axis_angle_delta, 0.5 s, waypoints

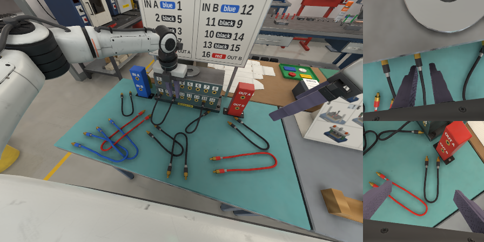R 446 -253 1106, 26 23 -94, 67 -75 0, 128. L 611 133 960, 19 -3 -98, -16 -99 0, 25. Base. Head 10 52. Camera 144 13 1355, 61 11 -79, 17 -98 0

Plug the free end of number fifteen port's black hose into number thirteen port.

right position: 0.0 0.0 0.0
left position: -7.9 -6.8 -0.5; rotation: -0.06 -0.18 -0.98 22.4; gripper: 2.8
head: 0.0 -0.1
